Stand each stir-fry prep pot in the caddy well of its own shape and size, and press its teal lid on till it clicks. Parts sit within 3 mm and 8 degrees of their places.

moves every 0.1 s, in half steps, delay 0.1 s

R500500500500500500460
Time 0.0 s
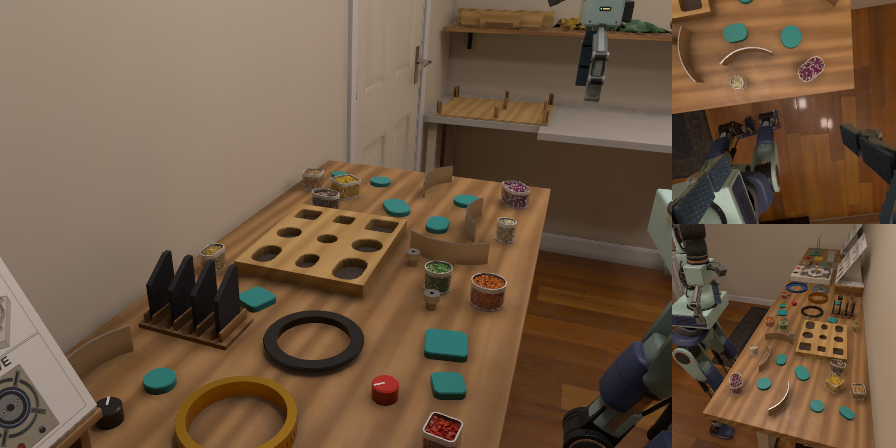C524 R620556524500600500526500597138e653459447

R497504504500504500460
R493512509500510500460
R490520517500518500460
R489526524500524500467
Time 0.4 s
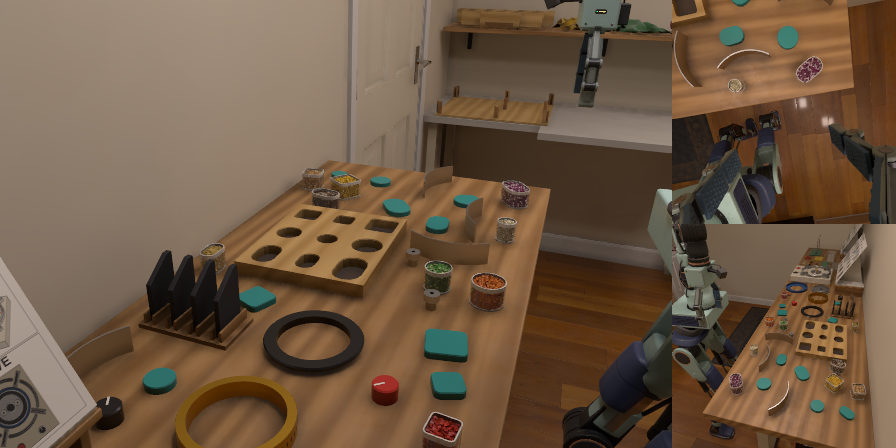C524 R619558526500600500531500595111e652459449

R485532526500526500500
R483534526500528500500
R484532528502528500500
R484530530502528500500
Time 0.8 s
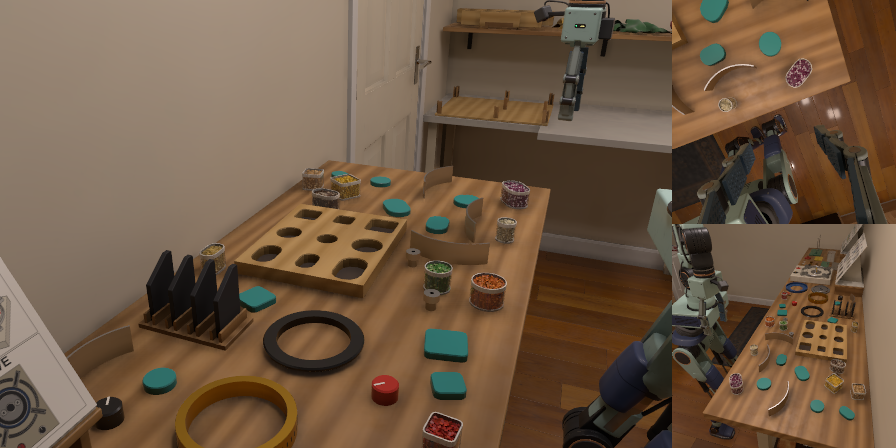C524 R615564531500600499549500587085e645459455

R484530530500528502500
R484532530500530502500
R487530526500528500500
R487526522502524500500
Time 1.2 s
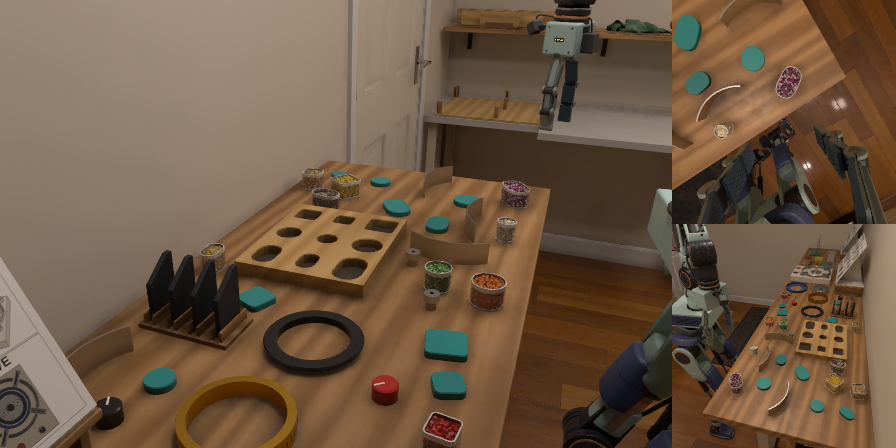C524 R611572539500600499569501572085e635461465

R490520517502518500500
R494514513500512500500
R495510509500508500500
hold
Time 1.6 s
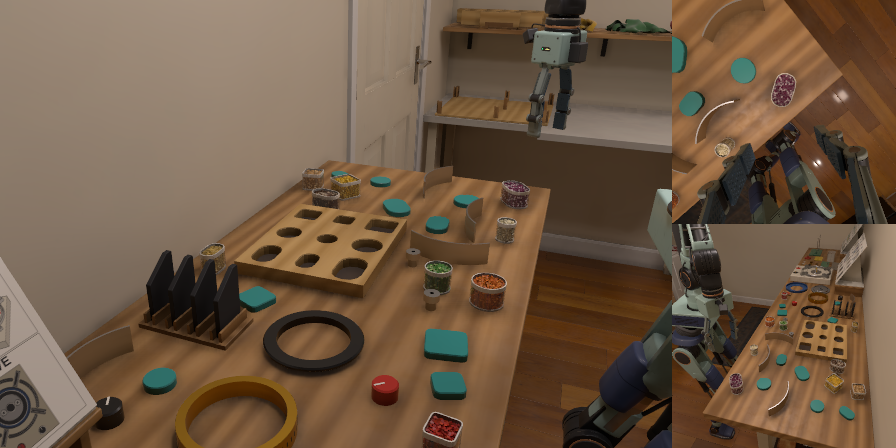C524 R610576542500600499576500564085e631463468

hold
hold
R499510506500506502500
R496520513500514502500
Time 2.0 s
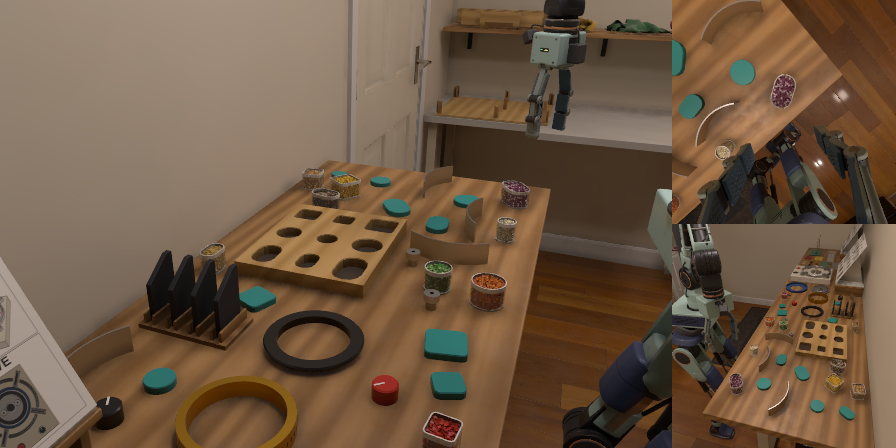C524 R610576542500600500577500564085e631463468

R492530517500524500500
R489536522502530500500
R489540524502532500500
R493540525500532500500
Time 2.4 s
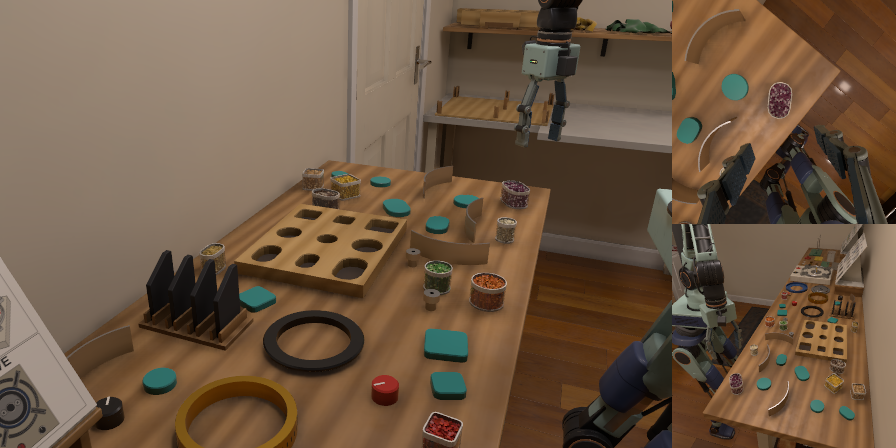C524 R607584547500600500589500545085e624466475

R491542525500532500500
R489544528502532502500
R489540522502528502500
R490532519502524500500
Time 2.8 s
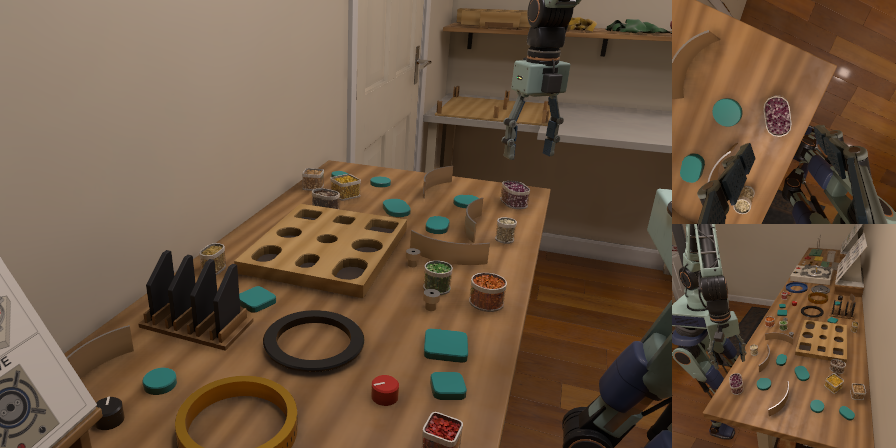C524 R606592552499600500597500526085e619470480

R492522515500518500500
R493516511500514500500
R497508506
hold
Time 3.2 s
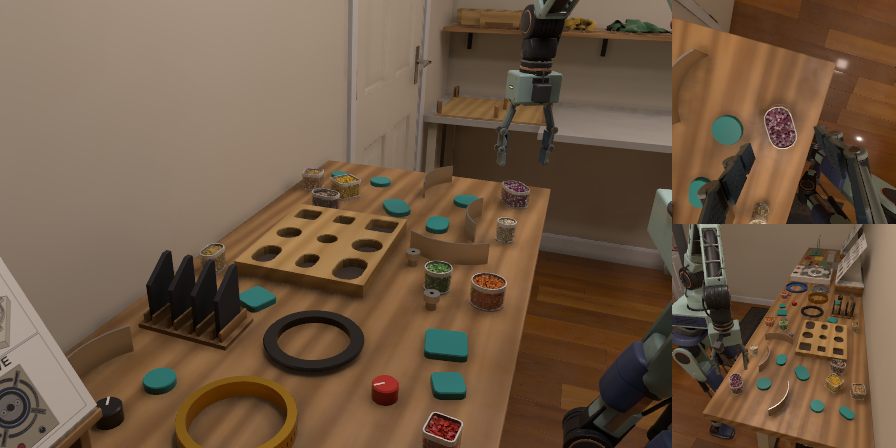C524 R604597555500600500599500513085e615473485

hold
R500510498500500502481
R498524498500498500500
R498538502
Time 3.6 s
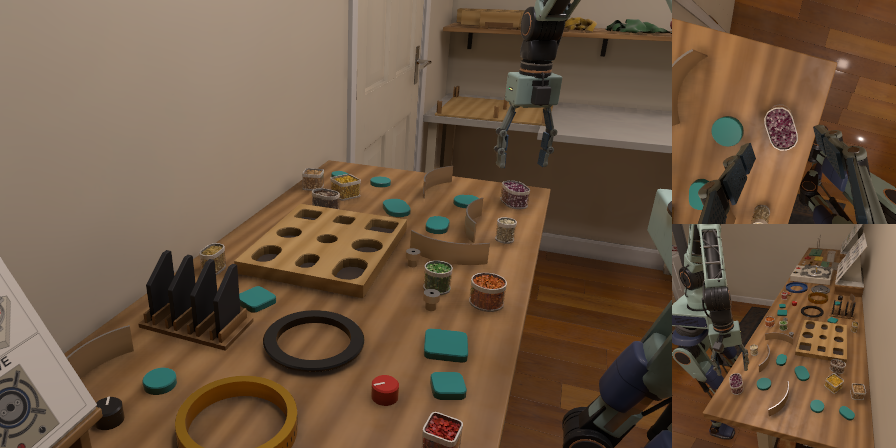C524 R604599555499600501599500513074e614474486

R497546504500498500500
R499546504
R498540502500498500500
R498530500
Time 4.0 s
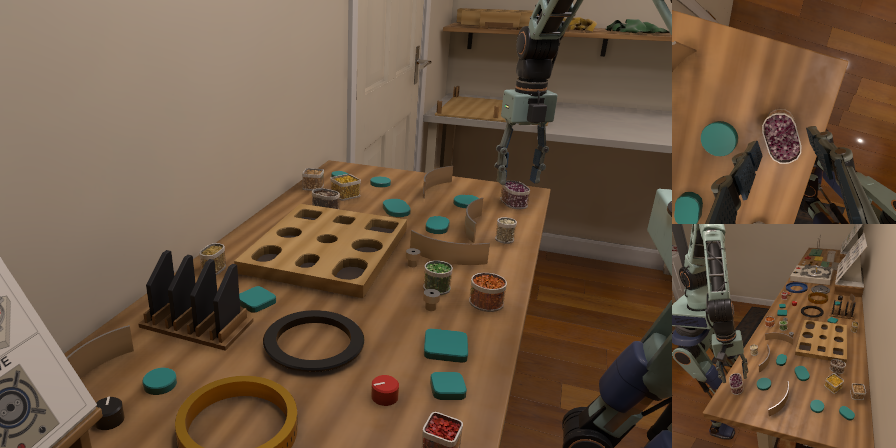C524 R603609555500600500599500515066e611479491

R500520502
R502510500
hold
hold
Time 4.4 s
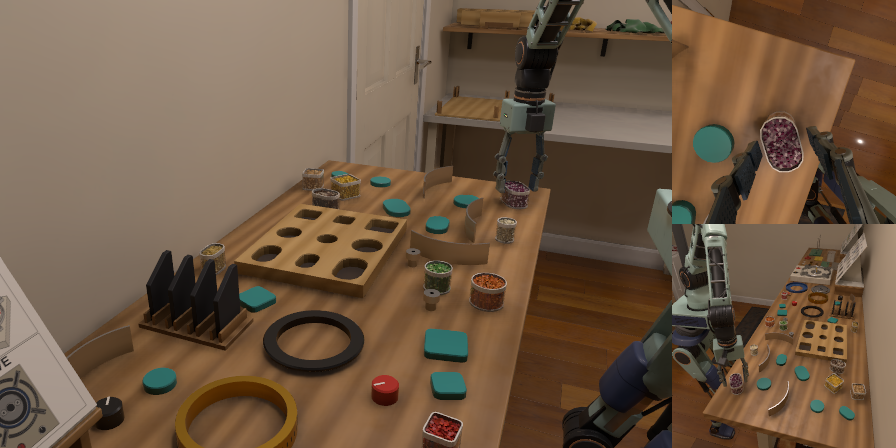C524 R603612555500600500599500515066e610480493

hold
R500500500500498500476
hold
hold
hold
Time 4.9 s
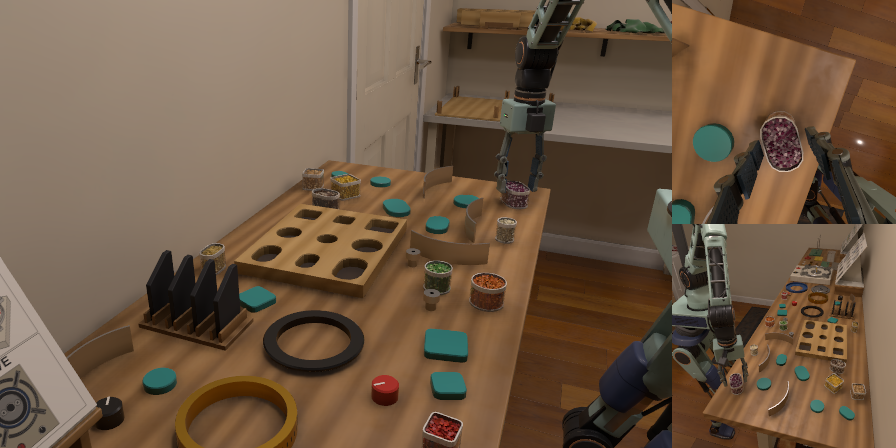C524 R603612555500600500599500516057e610480493

hold
hold
R500500500500500500493
hold
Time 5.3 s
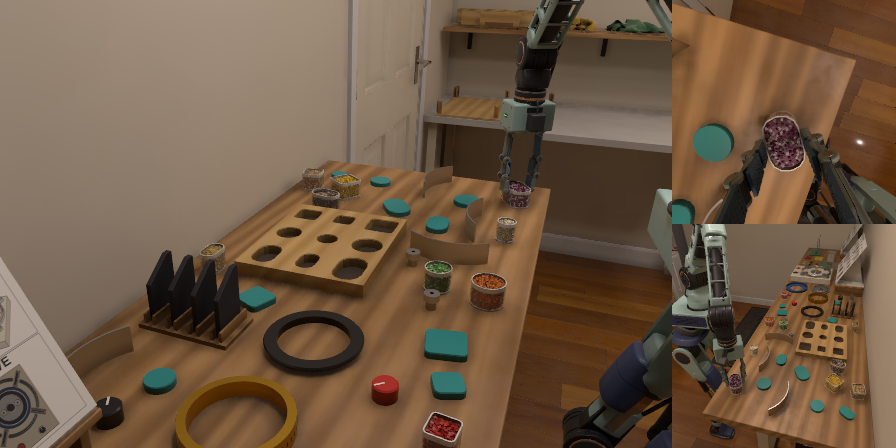C524 R603612555500600500599500516047e610480493

R500500500500500500504
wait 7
R500480500
R500458498
R499436494
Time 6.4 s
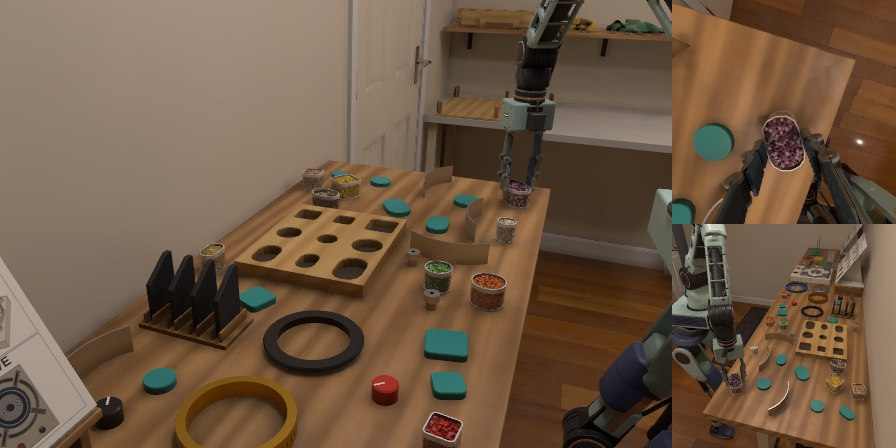C524 R603610556500600500599500516046e611479492

R497428490500502500500
R481434480500504500500
R466448470500506500500
R450470454500508500500
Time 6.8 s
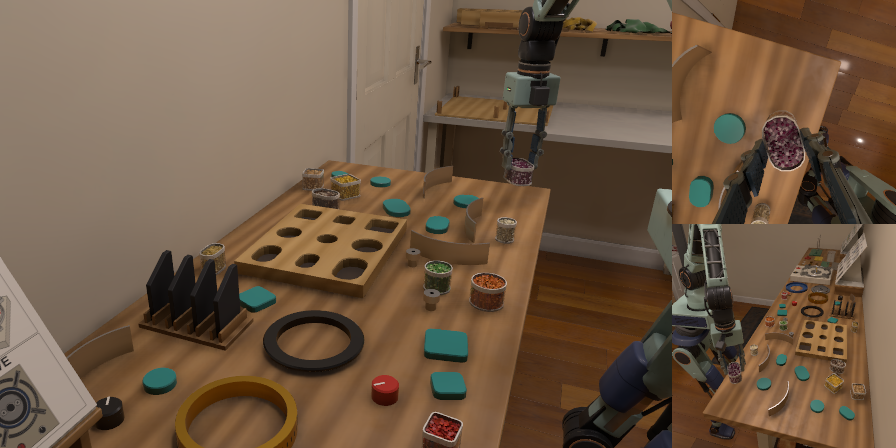C524 R601595552499600501599501514046e615471481

R440488441500508500500
R433496436500510500500
R431498436498510500500
R433498438498510500500
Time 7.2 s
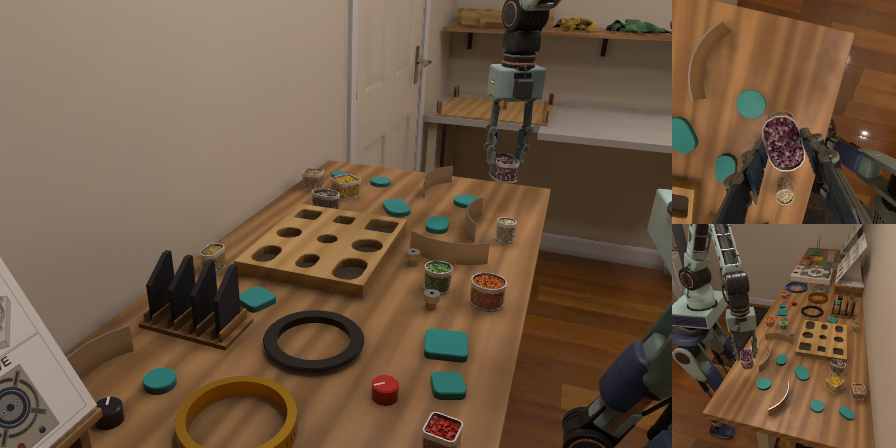C524 R589592541499600502600501507046e614469474

R433500436498510500500
R433502436498510500500
R433504438498512500500
R434506440500512502500
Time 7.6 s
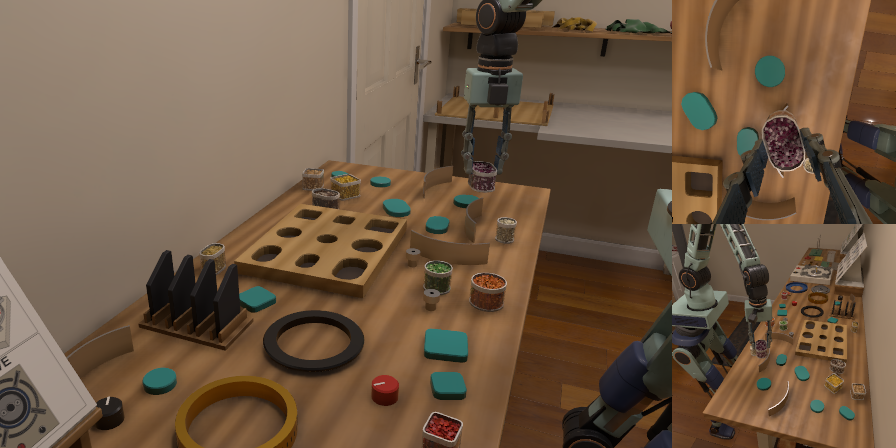C524 R574592527500600501600500500046e611468467

R435506438500510502500
R435502436500510500500
R431498436498510500500
R431496436498510500500
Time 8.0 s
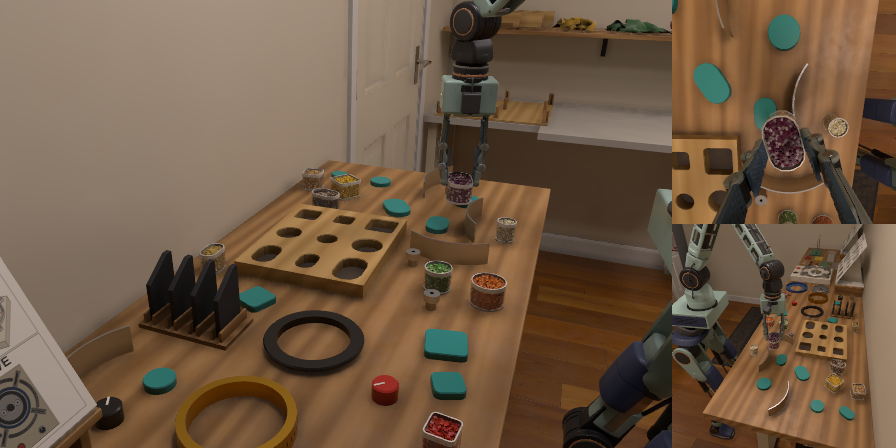C524 R558593512500600501599500490046e606470459

R429496437500510502500
R433500434500510502500
R433502434500510500500
R433500438500510500500
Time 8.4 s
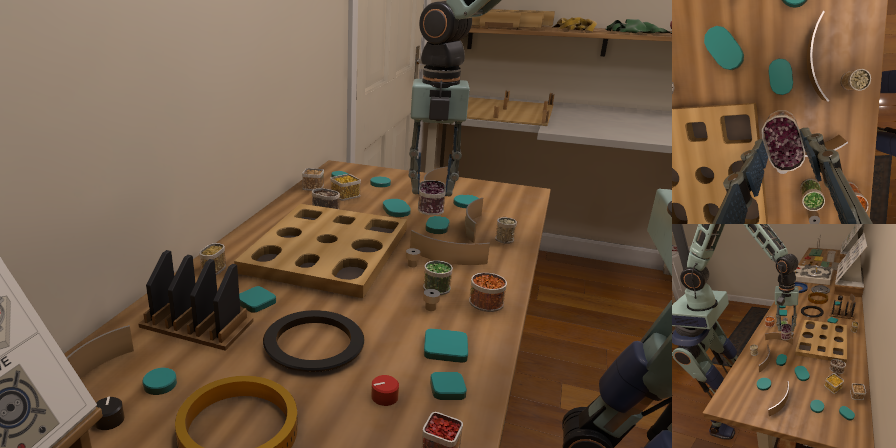C524 R543593497500600501598500482046e600472453

R431500438498510502500
R431500436498510502500
R433504436500512500500
R431506434500512500500
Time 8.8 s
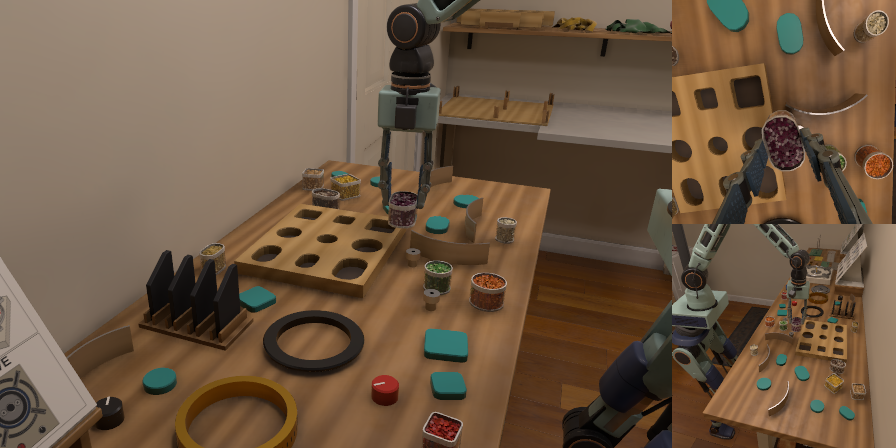C524 R530593485500600501597500475046e595475449

R431504438500510502500e463530466
R436502444498508502500
R447500450500508502500
R461500465500506502500
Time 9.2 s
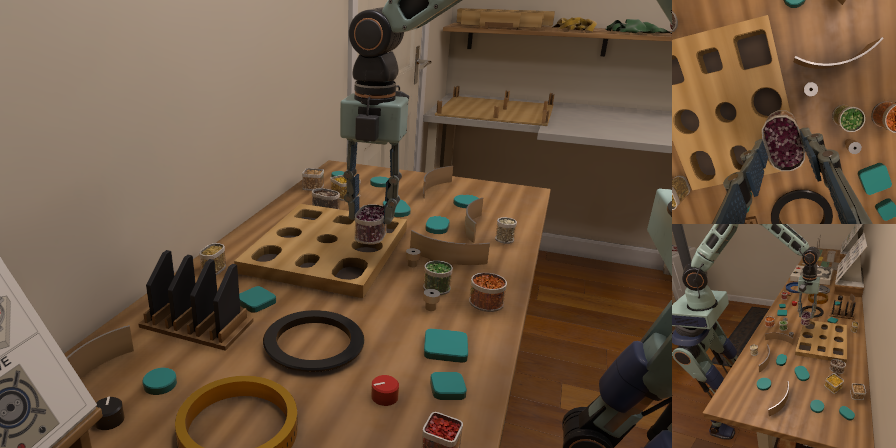C524 R514594470500600501594500467046e586483441

R475500477
R487500490498502500500
hold
hold
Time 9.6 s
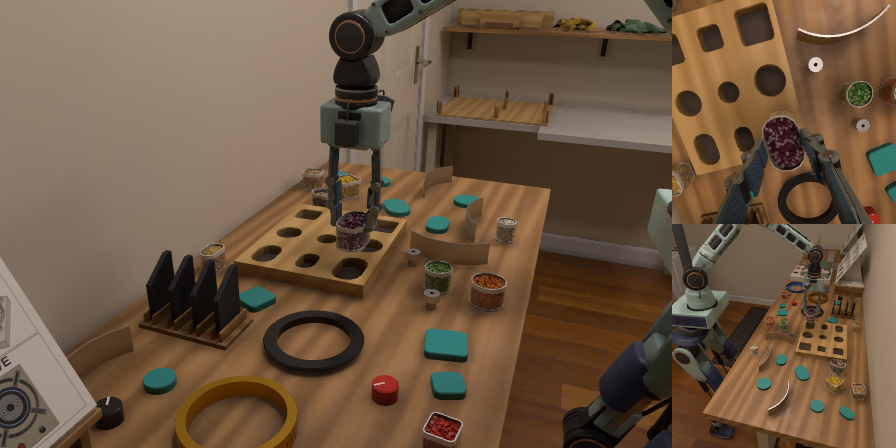C524 R509594466500600500593500464046e584485439

R502500500
hold
R500510498
R498522496
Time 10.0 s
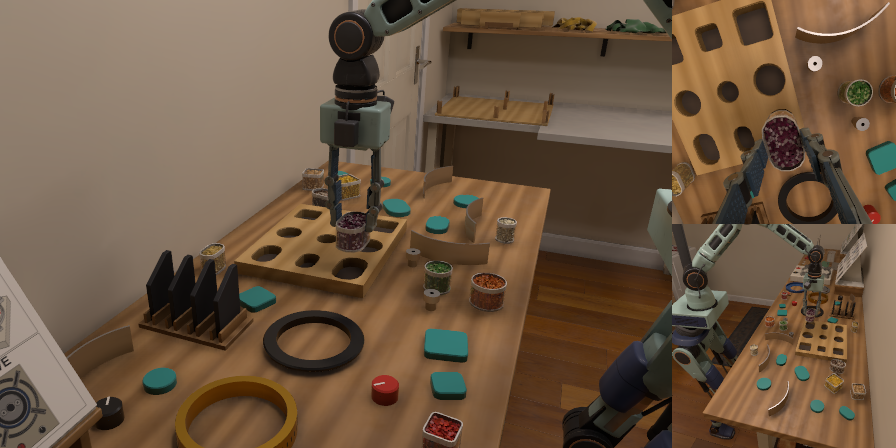C524 R509594466500600500593500464046e584485439

R498536496
R497542494
R497534494
R498520496
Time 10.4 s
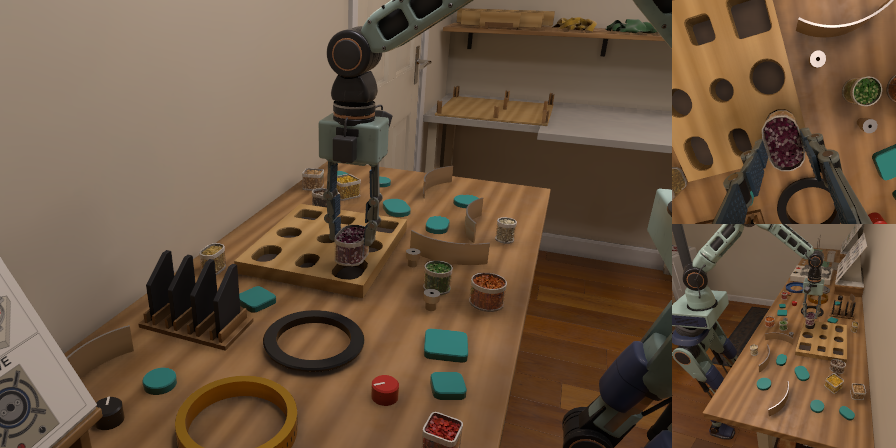C524 R508601465500600500593500464046e581488439

R498508498500500502500
hold
hold
hold
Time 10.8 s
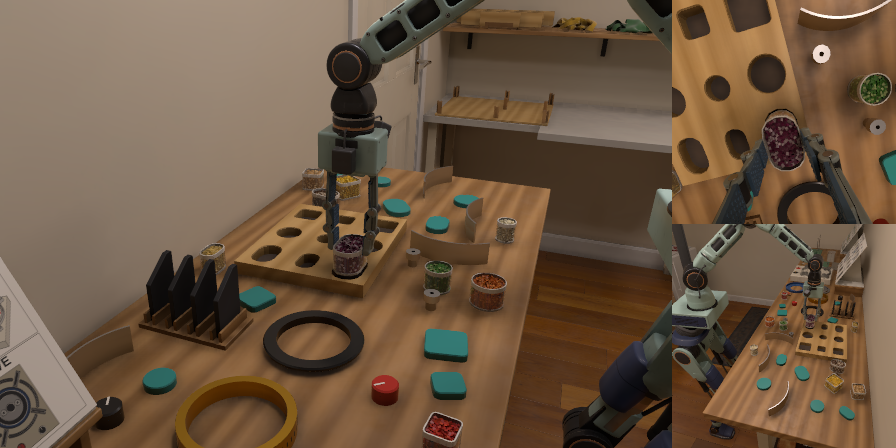C524 R508604464499600501593501464046e580489439

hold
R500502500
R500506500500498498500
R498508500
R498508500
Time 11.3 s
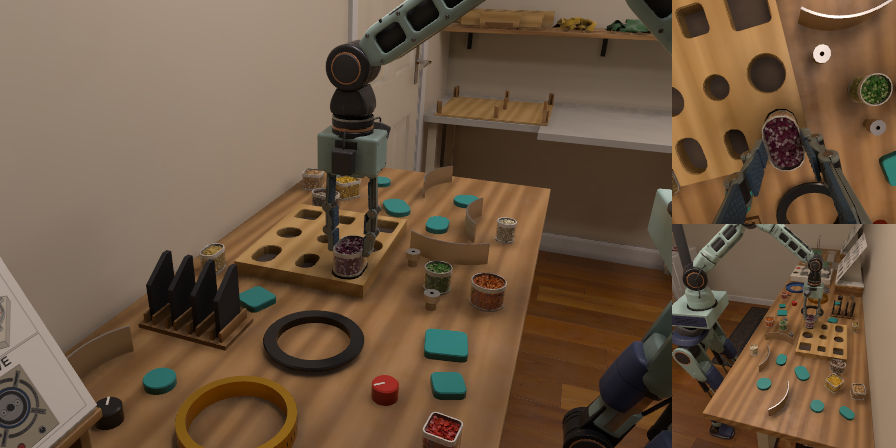C524 R508605464500600500594500465046e579490439

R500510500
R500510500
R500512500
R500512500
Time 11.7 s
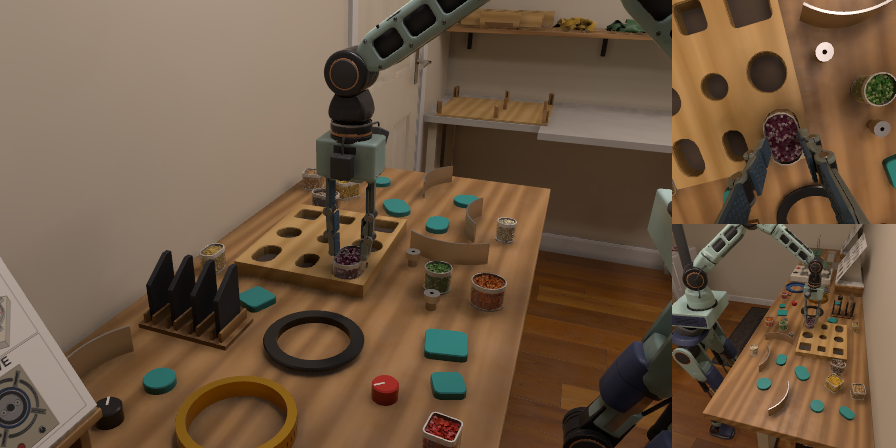C524 R507607464500600500594500465041e579491439

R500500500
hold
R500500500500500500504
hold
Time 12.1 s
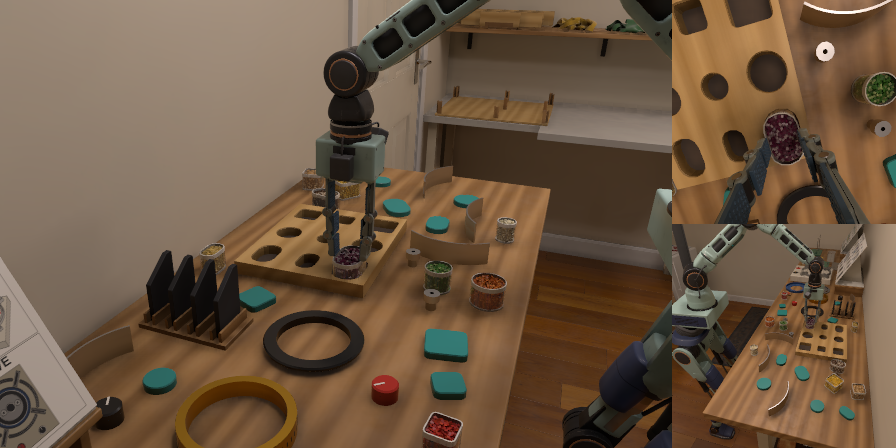C524 R507606464500600500594500465041e579491439

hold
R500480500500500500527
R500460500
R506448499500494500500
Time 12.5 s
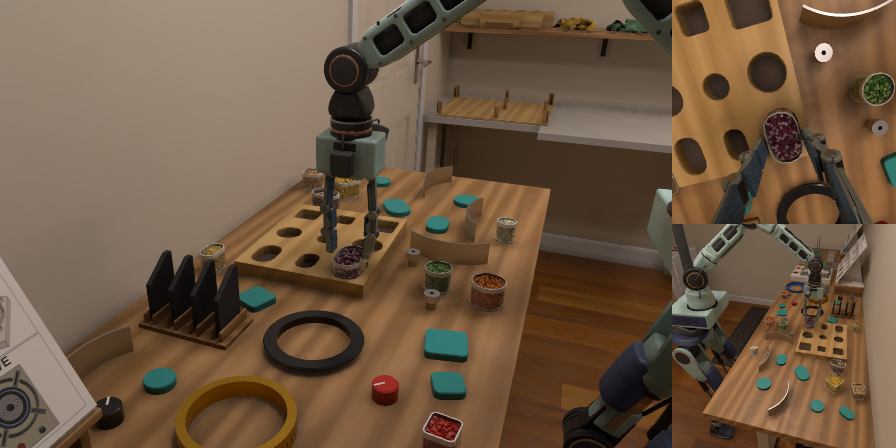C524 R507602464500600500594500465062e580489439

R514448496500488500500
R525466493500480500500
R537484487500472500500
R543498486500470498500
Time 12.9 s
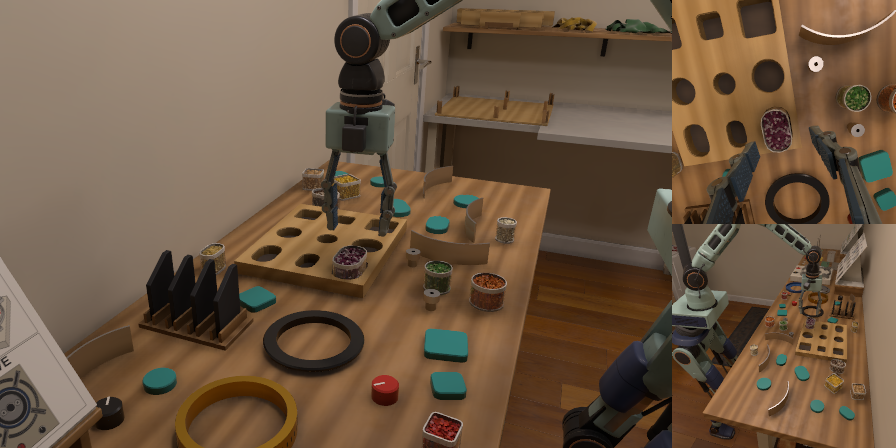C524 R512595463500600500597501477072e585484439

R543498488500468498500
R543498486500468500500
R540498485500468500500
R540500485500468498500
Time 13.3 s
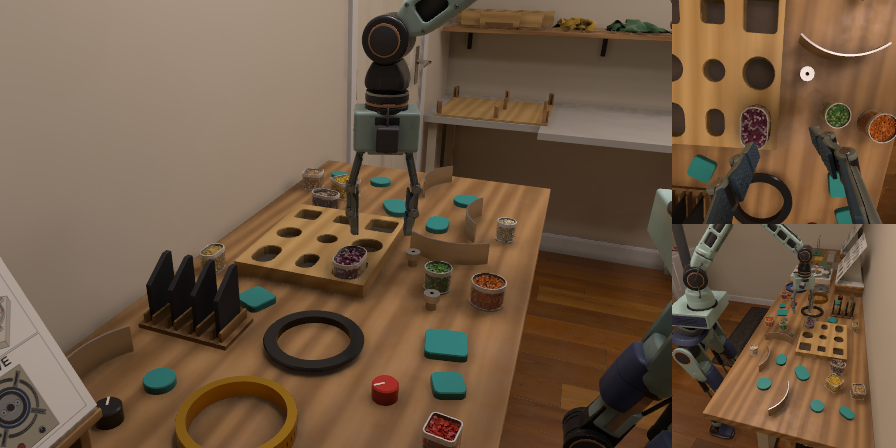C524 R521594460499600500600501500072e592478440

R541502487500468498500
R541500489500468500500
R543498490500468500500
R541500489500468498500
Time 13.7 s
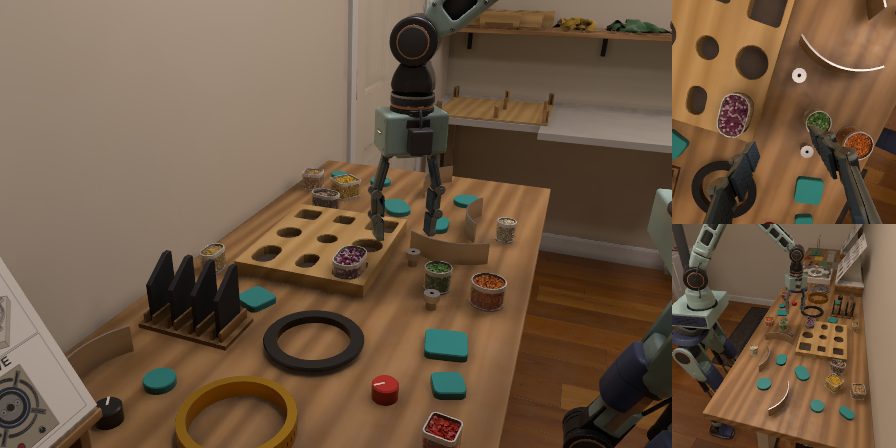C524 R531594457499600500596501528072e601472441

R539500489500468498500
R541500487500468498500
R543498486500468500500
R541498487500470500500
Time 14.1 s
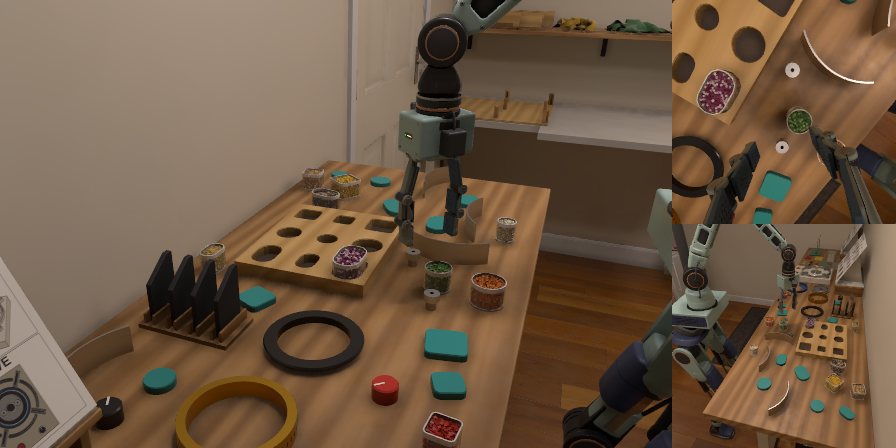C524 R540594454499600500586500551072e608468443

R541498487500468498500
R541500489500468498500
R541500489500468500500
R541498489500468500500
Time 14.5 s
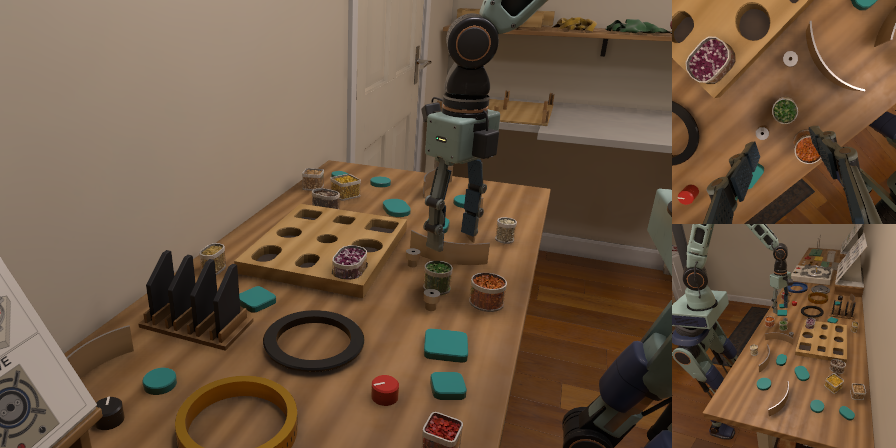C524 R549594451499600500571500570072e615465444

R541498489500470498500
R541498489500470498500
R539502489500468498500
R533510490500472500500
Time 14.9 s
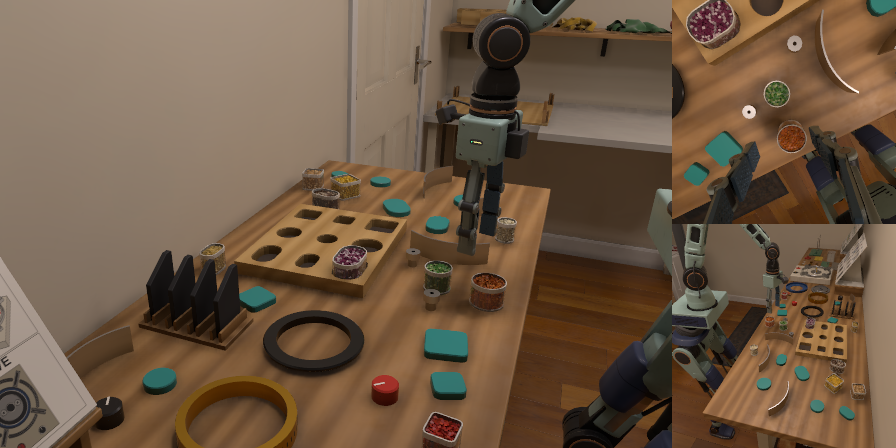C524 R557594449500600500555500584072e620463445

R525522491500476500500
R515528494500482498500
R508530497498490498500
R504520498498494500500
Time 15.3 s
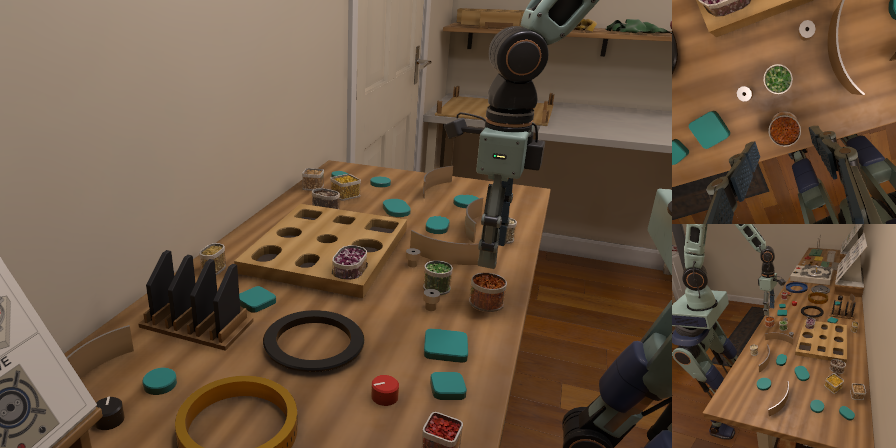C524 R562600447500600500540500592072e620463445

R500506498500498500500
hold
R500500500
R500502502
